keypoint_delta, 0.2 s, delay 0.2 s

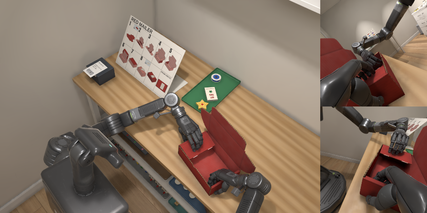R 220 1222 531, -39 91 -14, -53 -10 84, 22, tips 16 27 125, 21 64 125, 4 65 125, -12 65 121, -28 67 110. L 128 1184 722, 25 87 -43, -44 50 75, 62, tips 15 -10 125, 21 -87 126, 4 -87 125, -13 -83 122, -27 -84 109. Base. Camera 2045, -1 78 63, 100 1 0

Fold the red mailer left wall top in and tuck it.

R501510501488496510505499485t497511497i500500500m500500500r498500502l501501500 L514500476483497527469543555t500490499i500507500m500505500r500505500l499504500 B500500500
